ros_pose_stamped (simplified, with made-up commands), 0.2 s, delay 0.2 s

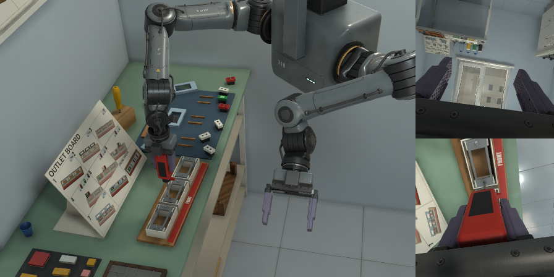R 523 -152 210, 0 0 -100, -61 79 0, 46. L 512 431 420, 67 56 -50, -64 77 0, 94. Base. Camera 1136 1103 1403, -42 -66 -62, -81 58 -7
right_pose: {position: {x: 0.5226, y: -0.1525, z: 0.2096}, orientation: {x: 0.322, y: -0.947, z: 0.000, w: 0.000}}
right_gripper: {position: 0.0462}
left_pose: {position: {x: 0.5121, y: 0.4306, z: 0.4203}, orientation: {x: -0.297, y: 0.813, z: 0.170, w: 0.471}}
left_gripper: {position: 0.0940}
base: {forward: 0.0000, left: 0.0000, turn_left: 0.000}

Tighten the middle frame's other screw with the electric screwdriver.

right_pose: {position: {x: 0.5205, y: -0.1525, z: 0.2026}, orientation: {x: 0.322, y: -0.947, z: -0.001, w: 0.000}}
right_gripper: {position: 0.0369}
left_pose: {position: {x: 0.5115, y: 0.4309, z: 0.4201}, orientation: {x: -0.296, y: 0.813, z: 0.170, w: 0.471}}
base: {forward: 0.0000, left: 0.0002, turn_left: 0.000}
